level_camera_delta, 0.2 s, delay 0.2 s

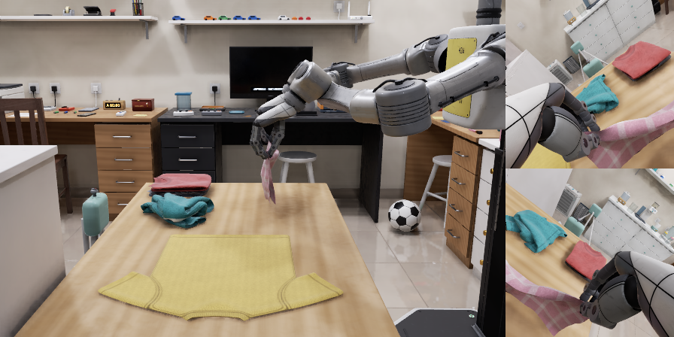R 53 284 1586, -3 100 0, -100 -3 1, 0, tips 18 47 133, 25 61 135, 6 61 136, -11 55 131. L 42 283 1348, -3 100 0, 100 3 -2, 0, tips 18 -46 132, 25 -61 135, 7 -61 135, -11 -57 131. Base. Camera 1222, 0 24 97, 100 0 0

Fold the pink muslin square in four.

R556501472500522500501t500509497i499492497m500496498r500500500 L502501496500525500501t500492497i499506498m500504498r500500500 B500500500
